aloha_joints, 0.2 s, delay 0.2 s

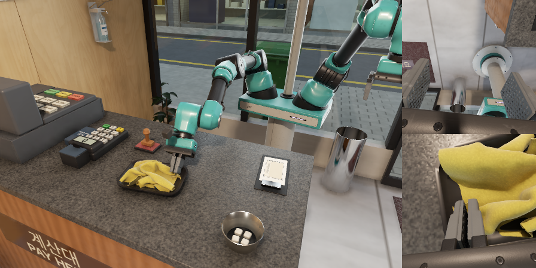R joints -12 78 34 -26 29 7, 976 -57 895, 67 19 -72, 28 -96 1, 3. L joints 4 30 70 -20 79 0, 657 447 1147, 0 0 -100, 0 -100 0, 94. Camera 1500 394 1423, -72 -48 -50, -55 83 -1
[0.071, 0.518, 1.222, -0.355, 1.387, -0.008, 1.00, -0.216, 1.364, 0.600, -0.455, 0.509, 0.123, 0.04]

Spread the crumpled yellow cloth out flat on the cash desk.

[0.071, 0.519, 1.221, -0.355, 1.388, -0.008, 1.00, -0.215, 1.368, 0.601, -0.456, 0.504, 0.124, 0.06]
